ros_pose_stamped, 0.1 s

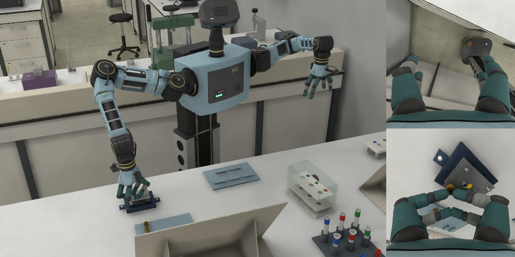R 255 -546 53, 13 5 -99, -31 95 0, 5, tips 19 -10 109, 19 11 109, -19 6 108, -19 -5 108. L 279 402 211, 0 0 -100, 0 -100 0, 112, tips 19 66 131, 19 -66 131, -19 -66 131, -19 66 131. Base. Camera 1361 -1053 988, -72 50 -48, 59 81 -4
right_pose: {position: {x: 0.2553, y: -0.5458, z: 0.0527}, orientation: {x: -0.157, y: 0.985, z: 0.013, w: 0.066}}
right_gripper: {position: 0.0049}
right_thumb: {thumb_x: 0.0186, thumb_y: -0.0104, thumb_z: 0.1087}
right_index: {index_x: 0.0186, index_y: 0.0107, index_z: 0.1088}
right_middle: {middle_x: -0.0186, middle_y: 0.0064, middle_z: 0.1079}
right_ring: {ring_x: -0.0186, ring_y: -0.0047, ring_z: 0.1078}
left_pose: {position: {x: 0.2786, y: 0.4023, z: 0.2110}, orientation: {x: -1.000, y: 0.000, z: 0.001, w: 0.001}}
left_gripper: {position: 0.1117}
left_thumb: {thumb_x: 0.0186, thumb_y: 0.0661, thumb_z: 0.1310}
left_index: {index_x: 0.0186, index_y: -0.0661, index_z: 0.1310}
left_middle: {middle_x: -0.0186, middle_y: -0.0661, middle_z: 0.1310}
left_ring: {ring_x: -0.0186, ring_y: 0.0661, ring_z: 0.1310}
base: {forward: 0.0000, left: 0.0000, turn_left: 0.000}

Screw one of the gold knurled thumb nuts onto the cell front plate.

right_pose: {position: {x: 0.2545, y: -0.5592, z: 0.0523}, orientation: {x: 0.185, y: 0.980, z: -0.012, w: 0.069}}
right_gripper: {position: 0.0000}
right_thumb: {thumb_x: 0.0186, thumb_y: -0.0053, thumb_z: 0.1049}
right_index: {index_x: 0.0186, index_y: 0.0025, index_z: 0.1027}
right_middle: {middle_x: -0.0186, middle_y: 0.0000, middle_z: 0.1029}
right_ring: {ring_x: -0.0186, ring_y: 0.0022, ring_z: 0.1028}
left_pose: {position: {x: 0.2786, y: 0.4020, z: 0.2111}, orientation: {x: -1.000, y: 0.000, z: 0.001, w: 0.001}}
base: {forward: -0.0001, left: 0.0000, turn_left: 0.000}
